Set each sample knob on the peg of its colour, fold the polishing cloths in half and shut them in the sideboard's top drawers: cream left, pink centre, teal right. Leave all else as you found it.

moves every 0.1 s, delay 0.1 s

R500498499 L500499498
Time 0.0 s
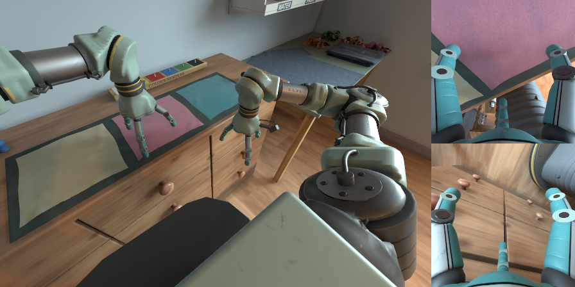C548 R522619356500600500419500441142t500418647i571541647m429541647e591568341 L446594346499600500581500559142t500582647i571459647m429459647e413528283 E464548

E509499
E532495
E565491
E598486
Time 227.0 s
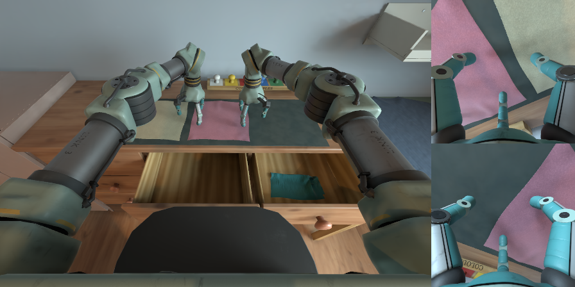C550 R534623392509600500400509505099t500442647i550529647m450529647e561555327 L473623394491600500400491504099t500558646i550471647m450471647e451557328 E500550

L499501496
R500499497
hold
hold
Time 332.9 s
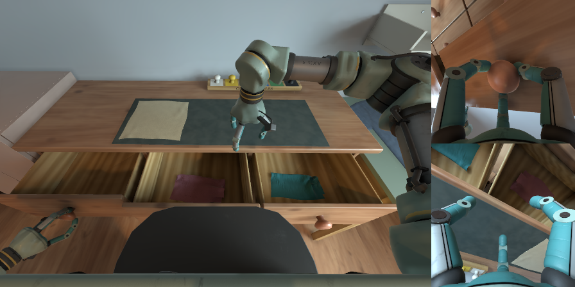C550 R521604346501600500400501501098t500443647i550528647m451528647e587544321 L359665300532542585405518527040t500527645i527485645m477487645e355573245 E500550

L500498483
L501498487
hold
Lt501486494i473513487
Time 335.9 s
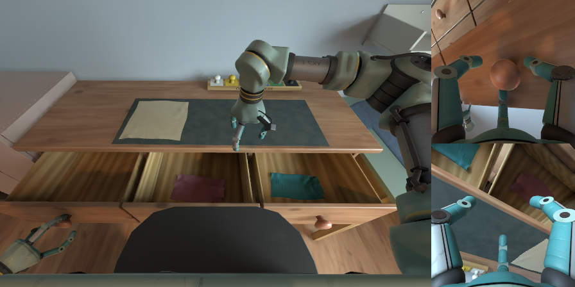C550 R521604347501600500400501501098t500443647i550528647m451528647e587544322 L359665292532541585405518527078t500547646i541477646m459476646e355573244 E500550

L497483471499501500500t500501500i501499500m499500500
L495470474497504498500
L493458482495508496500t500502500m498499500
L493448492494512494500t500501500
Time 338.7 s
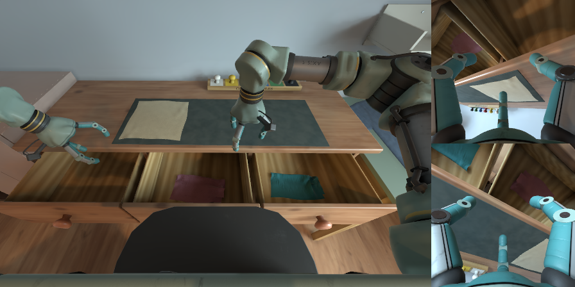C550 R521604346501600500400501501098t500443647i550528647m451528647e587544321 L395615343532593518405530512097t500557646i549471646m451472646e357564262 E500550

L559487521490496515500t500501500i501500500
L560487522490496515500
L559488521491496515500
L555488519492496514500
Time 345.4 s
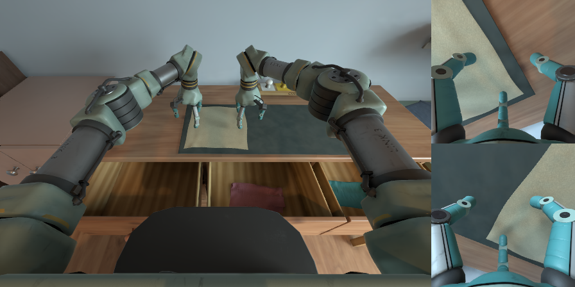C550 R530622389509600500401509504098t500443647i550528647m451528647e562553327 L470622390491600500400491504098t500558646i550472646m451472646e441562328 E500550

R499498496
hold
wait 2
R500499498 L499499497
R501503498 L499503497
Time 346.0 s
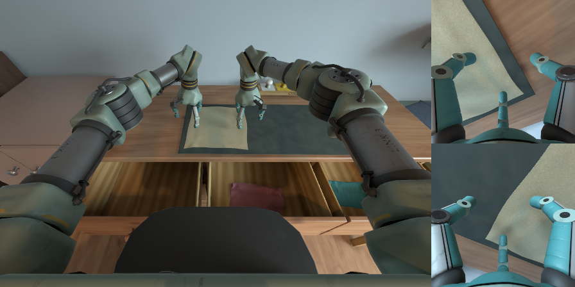C550 R530622388509600500401509504098t500443647i550528647m451528647e562553327 L470622390491600500400491504098t500558646i550472646m451472646e441562328 E500550

R501507498 L498507497
R502510498 L498509498
R502510498 L497509498
R502509498 L498508498
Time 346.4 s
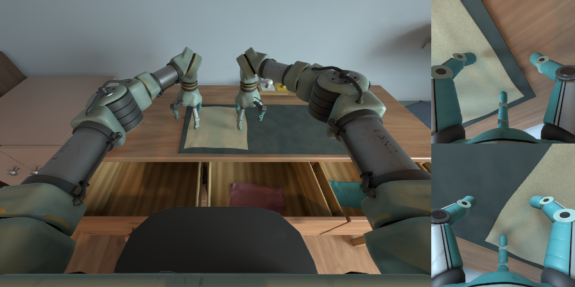C550 R530624388509600500401509504098t500443647i550528647m451528647e562555327 L470625390491600500400491504098t500558646i550472646m451472646e440563328 E500550

R502507498 L498508497
R502507498i500501500 Lm499499500
L498506498
R501505499 L499505499i501500501
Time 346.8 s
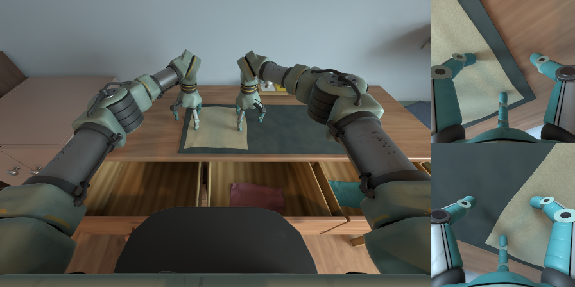C550 R531625389508600500400508504099t500443647i549529646m450529647e563556328 L470626391492600500400492504099t500558646i549471646m450471646e440565328 E500550

R501504499i501500501 Lm501500501
L499504498i502500501
L499504498
Ri500500501m499499500 L498504498i501500501
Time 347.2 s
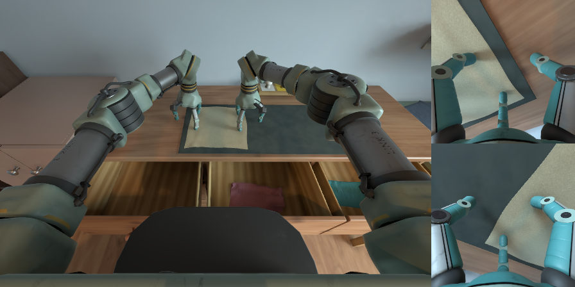C550 R531625389508600500400508504099t500443647i550529646m451529647e562556328 L470626391492600500400492504099t500557646i550471646m450471646e441564328 E500550

R502503498 L497503498
R503503498m498499500 Li502500501
L496503498
R503503498i500499501
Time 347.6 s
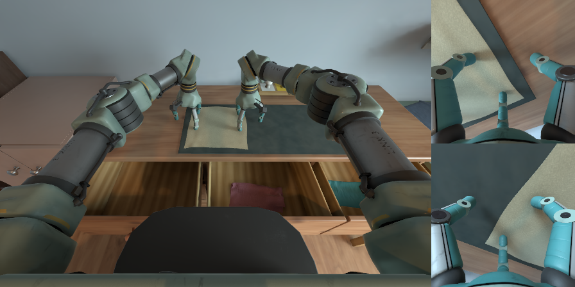C550 R531625389508600500400508504100t500443647i550530646m450529646e562556328 L469626391492600500400492504099t500557646i550470647m450471647e440564328 E500550

Li502501501m499500501
Ri500498501 Lm499501501
Ri500497501
Li502502500m499502500
Ri500496501 Li502503500
Rt500502500i498496500m503498500 Lt500498500i500503500m501502500
R501503498500500499500t500510500i488491500m513492500 L499504497501500501500t500490500i489508500m511508500
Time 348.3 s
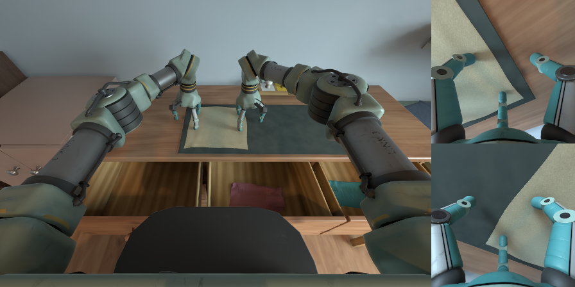C550 R531625389508600500400508504100t500443647i550531647m450529646e563556328 L469625391492600500400492504100t500557646i549470647m450470647e440564328 E500550

R500503498t500504500i497496500m505497500 Lt500484499i481513498m519513498
Rt500498500i500498500m501500500 L500503498t500478497i471518495m529518495
R499503499t500502500i493495500m508496500 Lt500481497i473517495
R498503499t500512499i482488498m518490498 L500502500t500508501i503501501m490494501
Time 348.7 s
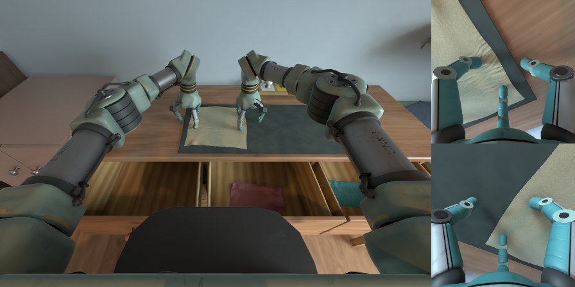C550 R531625389508600500400508505092t500446647i547529646m454526646e563556328 L469626391492600500400492504056t500537645i533480645m472484644e439565328 E500550

Rt500517498i478486497m522488497 Lt500512502i513493503m484491503
R499503497t500523495i469483492m530484492 L503499498t500511502i517490503m483490503
R499502498t500516497i480489495m518490495 Lt500500501i510494502m492495502
Rt500492502i510506503m487507503 L504502497i511494502m494496501
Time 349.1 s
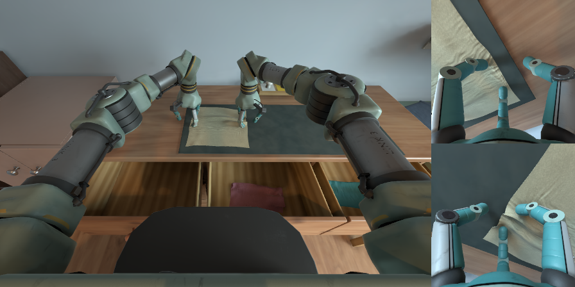C550 R531626388508600499400508505039t500468643i523513642m479512642e562556328 L469626391492600501400491504067t500546646i532481645m464480645e440565328 E500550

R498499498t500489504i515509506m483510506 L504503496t500495500i504498502m500500501
R498499498 L505503496t500495499i495502500m506503500
R497502497t500501501i507504503m493504503 Lt500489497i487506497m514508497
R497503498i506504502m494503502 L504503497t500482495i478511492m525512492
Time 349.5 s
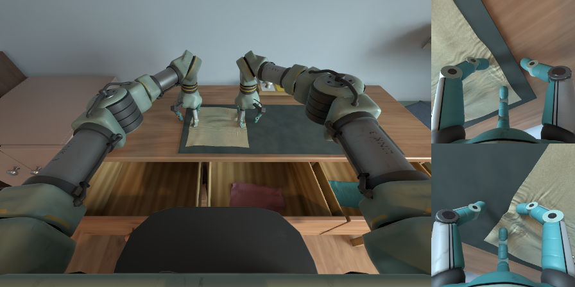C550 R530626389509600500400509505056t500460647i529517645m470517645e561556328 L470626391491600501400491504060t500540646i531484645m465482646e440565328 E500550

R496504498t500501500i502501502m498501502 L503502497t500484496i480510493m523511493
Rt500506498i493497499m506497499 Lt500485496i482510493m520510493
R497503497t500503499i501502501m499501501 L501499498t500509504i516491507m486492506
R498503497t500507499i493499499m507498499 Lt500512505
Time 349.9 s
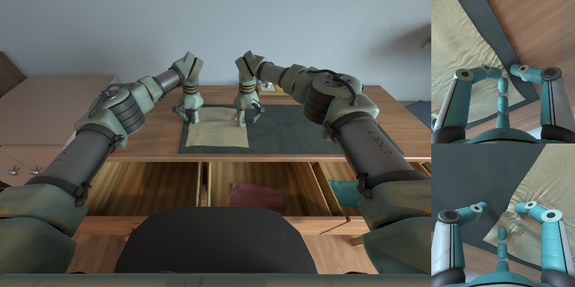C550 R529626389508600500400508504050t500465646i528513645m471514645e561556328 L471627390491600500400491504012t500521641i508495638m490495638e441565328 E500550

Rt500500501i501504502m499504502 Li519489507
Ri502505502m499505502 Li513492504m488493504
Ri503507502m498506502 Li512493503m490494503
Ri504507502m497507502 Li513492503m490494503
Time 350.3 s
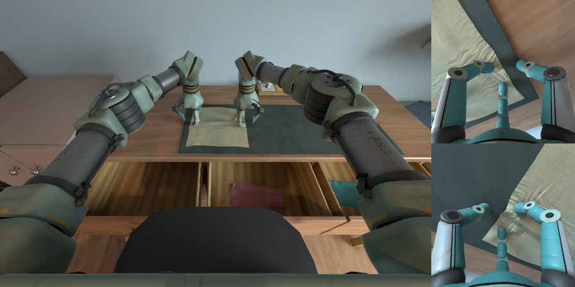C550 R529626389509600500400509505048t500466647i528513645m472513646e560556328 L471626391491600501400491504043t500534647i523487644m475486645e441565328 E500550

Ri504508502m497507502 Li513492503m489494503
R499503498i504508502m497508502 Li512493503m490494503
R500501498499499500500i505509502m496508502 L499500498499501500500i511493503m490494503
R502498497498499500500t500496500i508510502m493510502 L497498498498501500500t500504500i514491503m487492502
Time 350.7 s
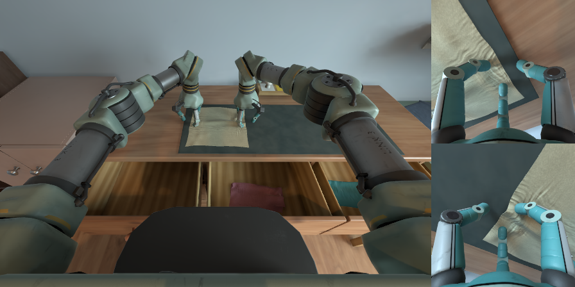C550 R529626389509600500400509505049t500466647i528515646m472515646e560556328 L471626391491600501400491504050t500534647i529484646m472484646e441565328 E500550

R502496496i509510502m492510502 L497496497m487492501
R501496494i509508501m491509501 L498496494i513493501m488493501
R501496490t500491500i514509500m484511500 L499496491t500509500i516491499m485491499
R502496487t500496500i505501500m489507500 L499496488t500506500i510495499m490494499
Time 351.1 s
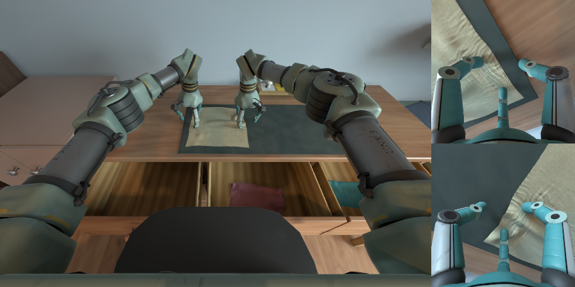C550 R530625388509600498400509504066t500462647i536525648m466522647e561555328 L471625390492600499400492505072t500538647i541476648m460477648e441564328 E500550

R502496485t500490500i506500499m484509498 L499497486t500513500m491495499
R502497486i502497499m493503499 L499498485t500509500i499501500m499500500
R502499488t500486500i508503499m492502499 L498499487t500512500i502499500m498499500
R502500490m497499500 L499500490
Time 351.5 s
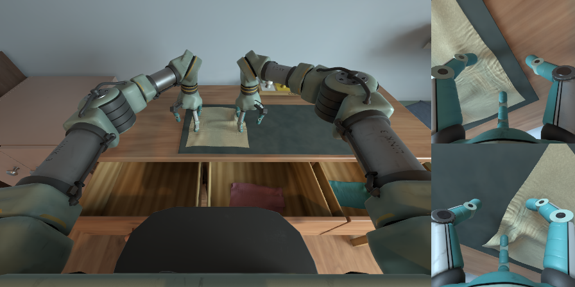C550 R531624384509600498400509504088t500451647i543525647m452530646e566554327 L470625386491600499400491505093t500551647i548472647m451472647e436564327 E500550

hold
L500500496
hold
Ri501500500
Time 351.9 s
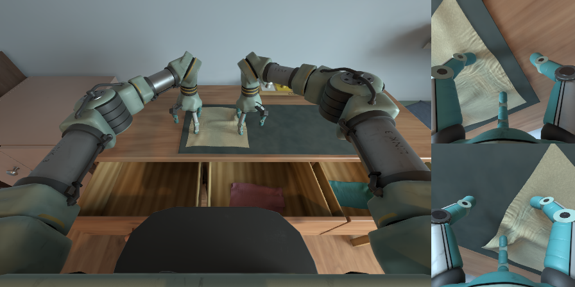C550 R531625382509600498400509504100t500442647i550529646m449530646e569554327 L470625385491600499400491505099t500557647i550471647m450471647e433565327 E500550

R500499498
hold
R500501498 L500500498
R501503498 L499503498501500500500
R501505498501500500500 L499505498
R501507498m501499501 L499507498
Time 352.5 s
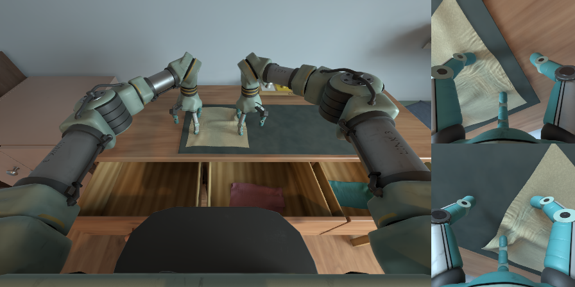C550 R531625382509600499400509504100t500442647i550529647m449530646e569555327 L470625385492600500400492505099t500557647i550471647m450471647e433565327 E500550

hold
R501505499 L499505499i501500500
R501504499 Lm501500500
R502504499 L499504499
R503504499 Lm501500500
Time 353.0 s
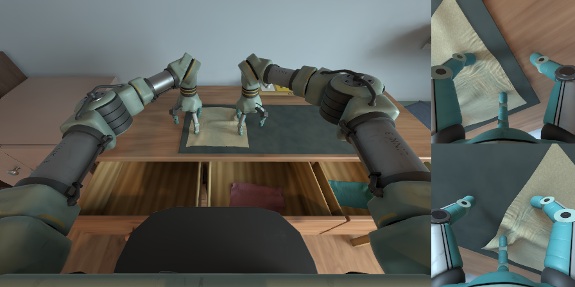C550 R531625383508600500400508504100t500442647i550529646m449529646e569555327 L470626385492600500400492505100t500558647i550471646m449471646e433566328 E500550

R504504498
Rt500503500i495497501m504497501 Lt500498500i496503501m504502501
R502504498t500510500i486491500m513491500 Lt500491500i487508500m513507500
R501504498t500503500i497497500m503497500 L500503498t500484499i479512499m521512499
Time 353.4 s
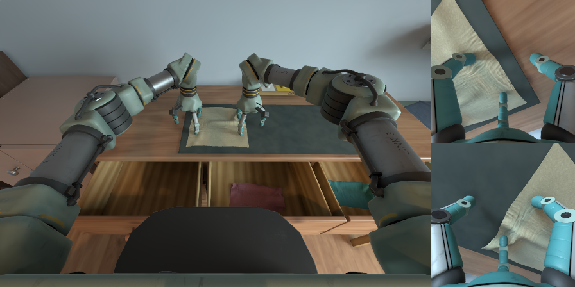C550 R531625383507600500400507503100t500443647i550530646m450530646e570555327 L470626385493600500400493505099t500557647i550471646m449471646e433566327 E500550

R500504499t500499500i498498500 L501503499t500478497i470517495m530517495
Rt500504500i491495500m510494500 Lt500482497i473515495m525514495
R499504498t500499500i497498501m503498501 L501502500t500509501i507496501m489493501
R498503498t500502500i495498501m505497501 L502500499t500513502m483490503
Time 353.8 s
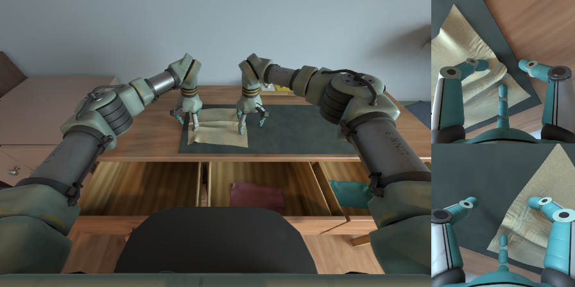C550 R531625383508600500400508504092t500447647i547527646m452528646e569555327 L471626385492600499400492505047t500535644i526484643m475486643e433566327 E500550

Rt500502499i495498500 L503500498i522488504m482489504
R498504498t500510499i488494499m513494499 Lt500501500i515492502
R498504498t500517497i478489496m523488496 L504503498t500498500i513492502m492495502
R498504498t500517498i478489496m525488496 L504503498i500499501m501500501
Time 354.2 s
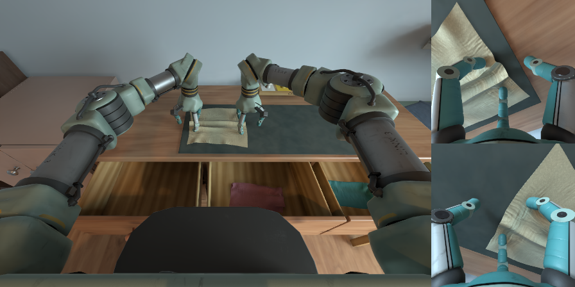C550 R531625383508600500400508504085t500452646i544524646m453525646e569555327 L471626385492600500400492504072t500547646i537480646m463479646e434566327 E500550

R498503497t500521495i473486492m530484492 L505504497t500492499i489505499m510506499
R498502497t500495502i507504503m497503503 L505503497t500486498i481509496m518510496
R498501498m487508504 L504503497t500479495i471513490m527514490
R498500499t500490503i513508504m485509505 L503502497t500484496i478511492m523511492
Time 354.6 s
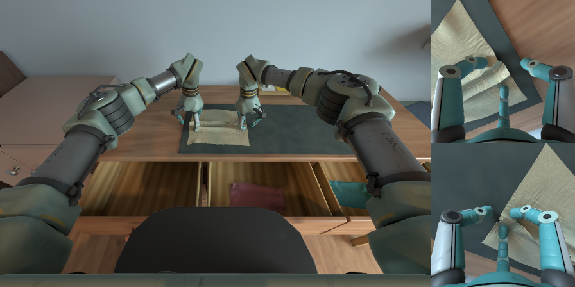C550 R530627382509600499400509504033t500472643i519511642m480511642e568556327 L472626385492600500400492505057t500539646i531484645m468484645e435566327 E500550

R496502498i511507503m486508504 L502500498t500506502i512493504m489492504
R496503498i510506503m487507504 L501500499
Ri511506503m487508504 Lm482489506
Ri511507503m486509504 Lt500504501i512493503m487493503
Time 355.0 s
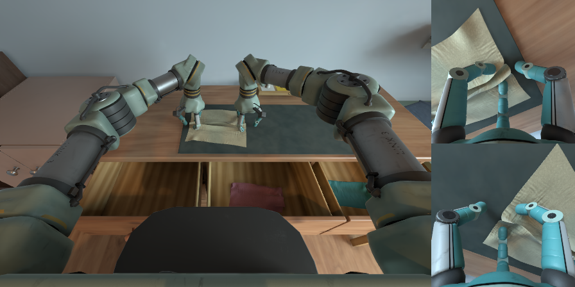C550 R529626383508600499400508504052t500461646i528516645m472515645e567555327 L473627385491600500400491504041t500534645i523487644m478487644e435566327 E500550

Rm486510503 Li511494503m488493503
Ri510507502 Li511493503m488493503
Ri510507502m486511502 Li512493503m488493503
Ri510507502m487511502 Li512493503m488493503
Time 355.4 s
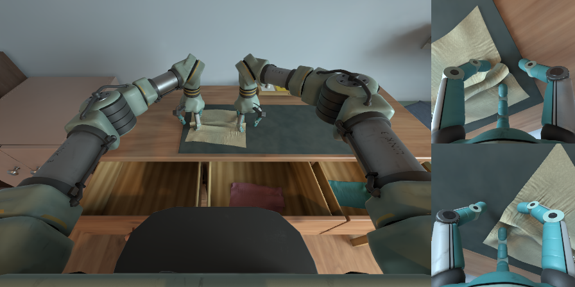C550 R529626383508600500400508504057t500462646i531517646m469516646e567555328 L473626385492600500400492504053t500538646i528484645m471483645e435566328 E500550

Rm487511502 Li512493502m488493502
Ri509507502 Li512493502
Li511493502m489494502
Ri509507502 Li511493502m490494502
Ri509508502 L501504498
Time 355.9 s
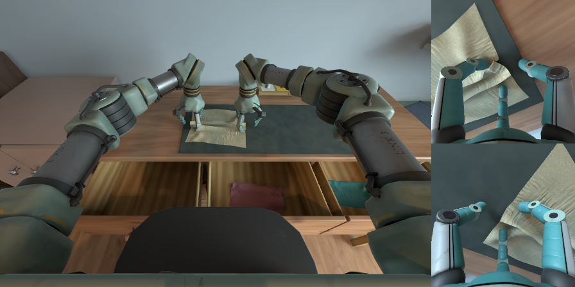C550 R529626383508600500400508504060t500462646i533518646m466519646e567555328 L473626385492600500400492504060t500538646i533482646m467481646e435566328 E500550

Li511493503
Rm489509502
Ri510508502 Lm491495502
Rm490509502
Rt500502500i504504502m495505502 Lt500498500i504496502m497498501
R497504497t500503500i496499500m503499500 Li498500500m502501500
R496503496t500510498i486493496m514492496 L502504498t500492498i489506497m511506497
R495503495t500516495i478488492m522488492 L503504499t500486496i481510493m520511494
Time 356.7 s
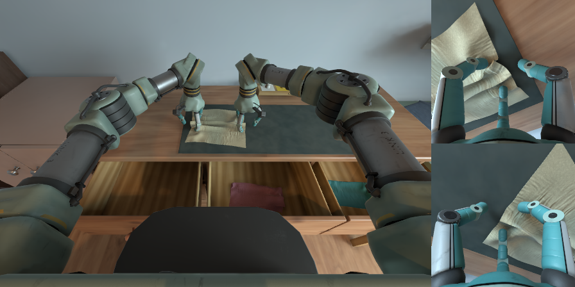C550 R529626383508600500400508504058t500464646i532517647m466518647e567555328 L473626385492600500400492505059t500536646i533482647m465481647e436566328 E500550

R496502494t500519494i475487490m527486490 L503503499t500483495i475513491m525513491
R496500493t500515496i483490493m519490493 Lt500485495i480511492m523512491
R496498492i491495497m510495497 L502498497t500487496i486508494m516508493
R496500493t500488506i517510509m484509509 L503498497t500509505i511494507m490494507
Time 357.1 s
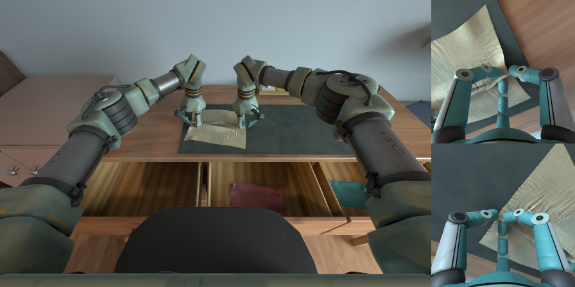C550 R528627381509600499400509504007t500484640i507504638m491504638e567556326 L474627384491600500400492505010t500517641i508495638m489494638e436566327 E500550

R497502494t500487507i519512510m482511510 L503501498t500509506i510494508m490494508
R497504495i516510507m485509507 L502503499i509494506
R497506495t500500501i509505504m492506504 L502505499i507495504m494496504
R496506495i509505504m493506504 L502505500t500499500i508494504
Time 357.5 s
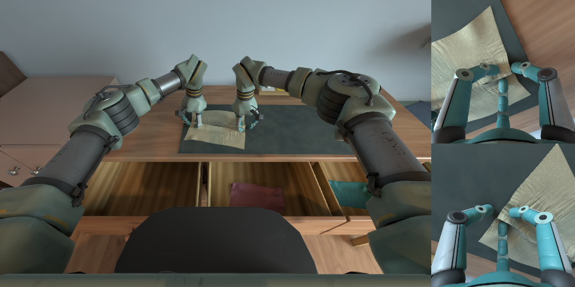C550 R527626380509600500400509504029t500472647i517510644m482509644e568556327 L475627385491600500400491504023t500524646i514493643m484492643e437566328 E500550

R495505494t500505499i506503504m496505504 L503505500t500497500i507494504m494496504
R495505494t500506498i501501501m501502501 L503504499t500498501i508493505m493495505
R495505494t500512496i493496497m510498497 L504504499t500499500i508491505m492494505
R496505494t500500501i503503502m500504502 Li509490506m491492506
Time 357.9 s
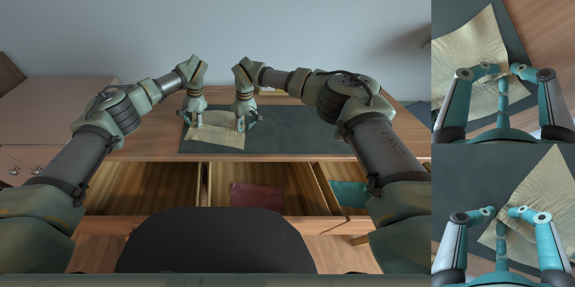C550 R526626380509600500400509504024t500479646i516508644m480506645e568556328 L475627386491600500400491504021t500523647i516494644m485493644e438566328 E500550

Rt500497502i505504504m498506503 Li509489506m489491506
Ri508507505m495508504 Li510487506m488490506
Rt500497500i509507505m495509504 Li510486505m487490505
Ri510508505m495510504 Li511486505m486489505
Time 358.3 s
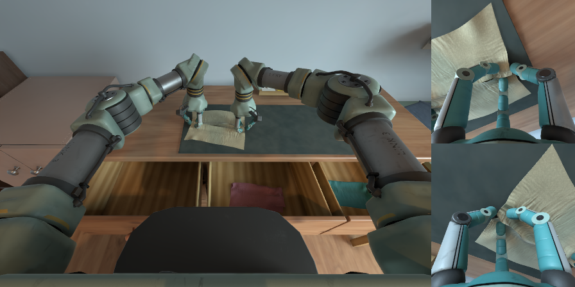C550 R525626379509600500400509504021t500478647i514508644m483505644e568556328 L475626386491600500400491504022t500522646i517494645m485492645e439566328 E500550

Ri512508505m494511504 Li511485505m486489505
Ri513508505m494512504 Li512485505m485489505
Ri514509505m494513504 Li512484505m485489505
Ri514509506m493513505 Lm485489505
Ri514509506m493513505 Li512485505m485489505
Ri515509505 Li513485505m485489505
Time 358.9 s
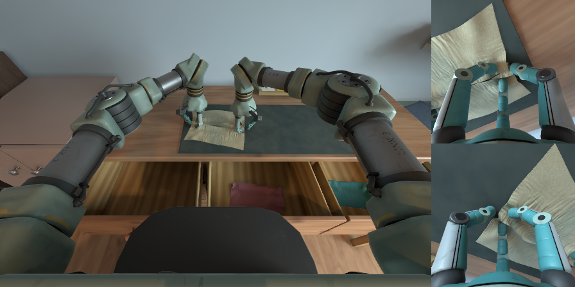C550 R526626379509600500400509504025t500477646i516510645m483509645e568556328 L475626386491600500400491504026t500522646i518490646m482490646e439566328 E500550

Ri515509505m492512504 Li513485505m485489505
Li513485505m485489505
Ri515509505m491512504 Li513485505
R497506497t500501500i506503502m497504502 L503507498i504494502m495496502
R497505496t500506498i495496498m506496497 L503504498t500494498i493503497m507504497
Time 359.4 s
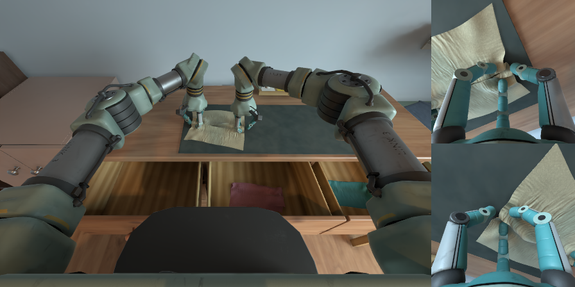C550 R526626379509600500400509504027t500477646i517511646m482511646e568556328 L475626386491600500400491504028t500522646i519489646m481489647e439566328 E500550

R497503495t500511496i487492494m514491493 L503502498t500488495i485508492m515509492
R499502494t500516492i479489488m522488487 Lt500482492i478512487m523512487
R501500495t500516492i477489486m522488486 Lt500484492i479512487m522512487
Rt500512494m516492490 L500498497i485508491
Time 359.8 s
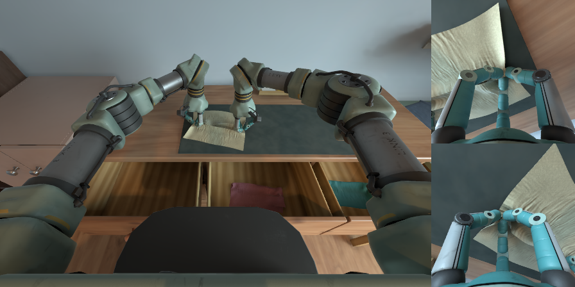C550 R525627377509600499400509504002t500489642i508503641m493502640e568556326 L476627385491600500400491505003t500511642i507496640m492496641e439566327 E500550

R500498495i483493490 L499499497t500489494i485508491
R500500496t500511495m516493491 L499500497t500488494m517508489
R500502497 L499501498i484508490
Rt500512494i482493489m517493490 L499502498
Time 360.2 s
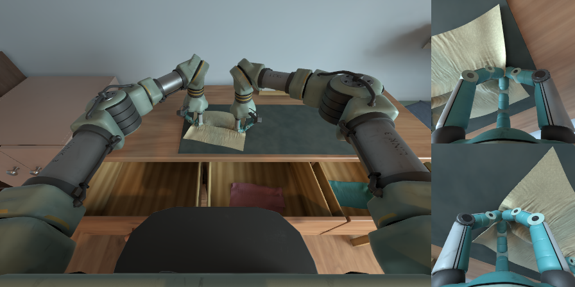C550 R525627376509600499400509504001t500490642i508502642m493502641e569556327 L476627385491600500400491505002t500511642i507497641m492497642e439566327 E500550

R500502498i481492488m518492489 Lt500487493
Rt500512493
Rt500513493
Lm518509488
Li483509489
Rm519492488
R500502499
L500501499
R500501499i480492487
hold
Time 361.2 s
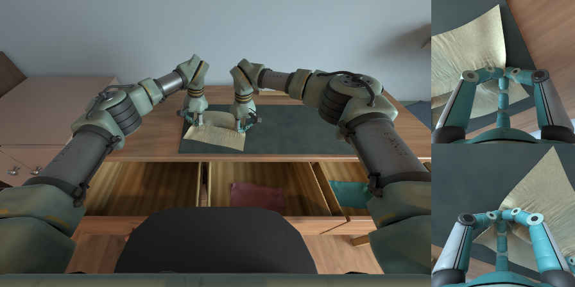C550 R525627377509600499400509504001t500490643i508502642m493501642e569556327 L476627385491600500400491505002t500511643i507497642m492497642e439566328 E500550

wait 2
R500500498 L499500498
R500498498 L499498498
R500496499 L499496498
R500494499 L500494498e502493501
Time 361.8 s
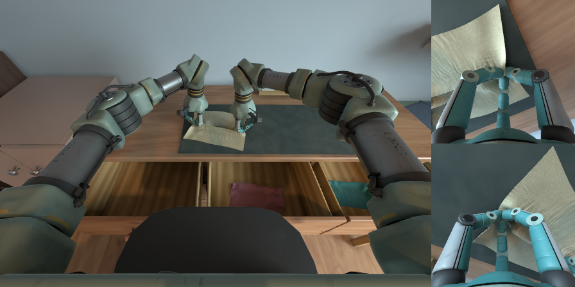C550 R525627377509600499400509504001t500490643i508502643m493501642e569556327 L476627385491600500400491505002t500511643i507497642m492497642e439566328 E500550

R501491499t500514492 L500491496t500486493
R501488499500499500500 L499488494
R500486499 L499487492500499500500i483509488m519509487
R500486499i480491486 L498486491t500486492i482510488
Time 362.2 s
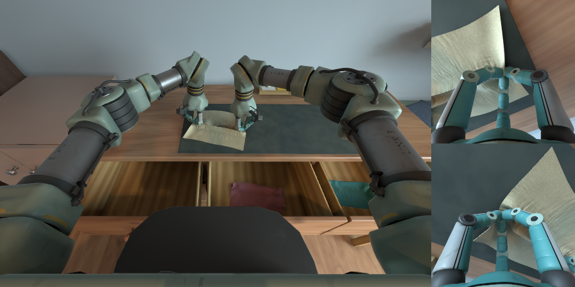C550 R525624376509600499400509504001t500490644i508502643m493502642e570554326 L476624384491600500400491505001t500510643i507497642m492497642e437563327 E500550

R499487500500499500500m520491487 L499487491500499500500
R500486500 L499486491500499500500
R500485501500499500500 L499485491i482510487m520510487
R500485500 L499484491500499500500
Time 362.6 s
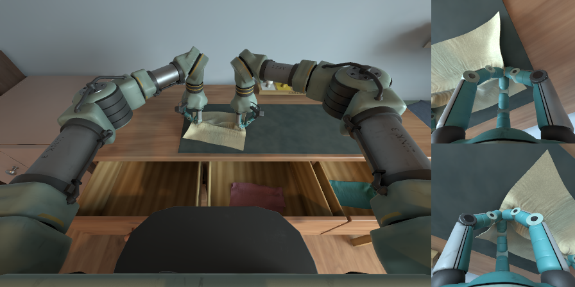C550 R525620377509600499400509502001t500490644i508501643m493501642e569551326 L476620382491600500400491503001t500510644i506497642m492497643e435561328 E500550

R501485500500499500500 L500484490500499500500
R501485500 L500485490500498500500t500485491m520510486
R501486500500499500500 L500486492
R500488500 L499488493
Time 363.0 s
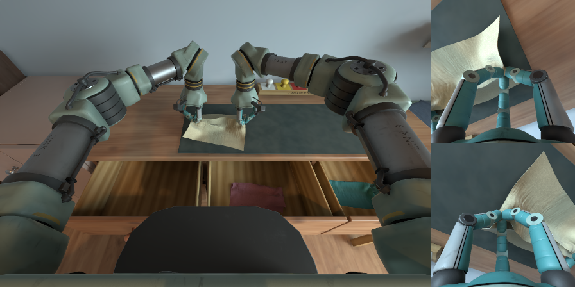C550 R525615377509600499400509501001t500490644i508501643m493501642e569548326 L476616379491600500400491502001t500510644i507497642m492497643e432558327 E500550

R500490499500499500500 L499490494
R500492499 L499492495
L500495496
hold
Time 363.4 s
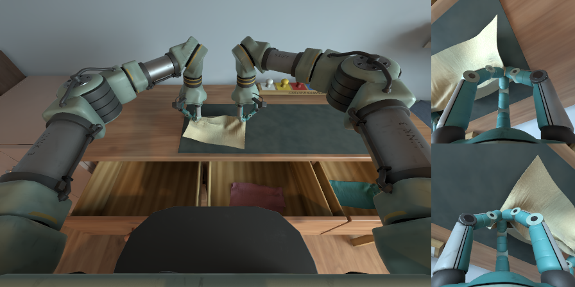C550 R525612378509600499400509500001t500490644i508501643m493501642e569546326 L476612378491600500400491501001t500510644i507497642m492497643e430556327 E500550

L500498498
hold
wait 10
R500495498 L500495498
R500490497 L499490497
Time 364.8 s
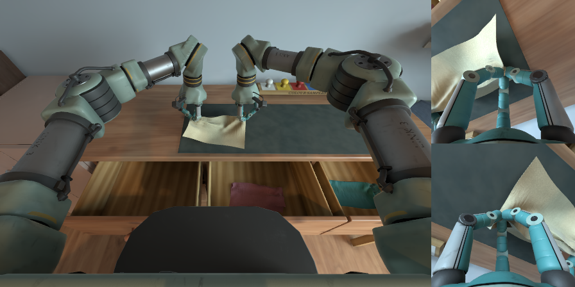C550 R525612378509600499400509500001t500490644i508501643m493501642e569546326 L476612378491600500400491501001t500510644i507497642m492497643e430556327 E500550

R500480495 L498481495500499499500
R500471493501500501500 L496472493500499498500
R497463491501500502500 L493463490
R493458488501500502500 L489459487500500497500
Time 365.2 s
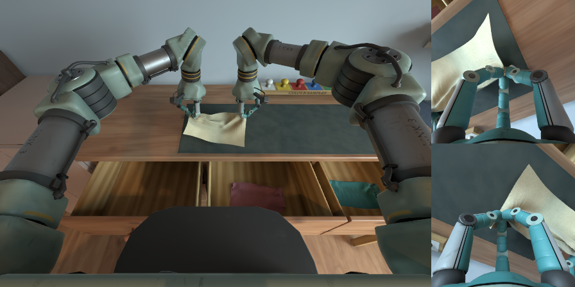C550 R525606377508600500400508500001t500490644i508501643m493501642e570543326 L475606376492600500400492501001t500510644i507497642m492497643e429553327 E500550

R485461483501500502500 L482461483
R477466479500500502500 L474466479499500498500
R470474475 L467474476
R465480474 L463479474499499499500
